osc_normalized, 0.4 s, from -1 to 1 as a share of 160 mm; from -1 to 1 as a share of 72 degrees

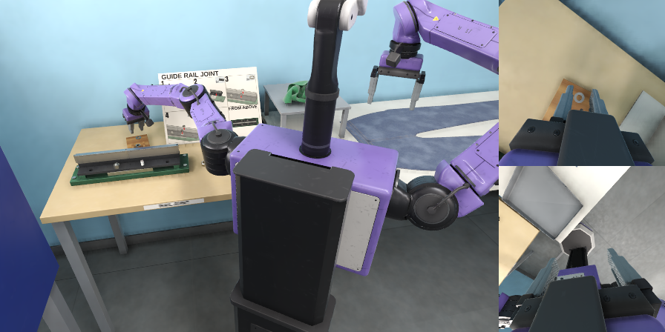R 336 -125 1169, 0 0 -100, 0 -100 0, 94. L 396 859 853, 22 42 -88, 88 -47 0, 33. Base. Camera -576 -134 1527, 75 35 -56, 42 -91 -1

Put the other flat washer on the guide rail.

[0.000, 0.000, 0.000, 0.000, 0.000, 0.000, -1.00, -0.002, -0.020, -0.123, 0.000, 0.000, 0.000, 0.29, 0.000, 0.000, 0.000]
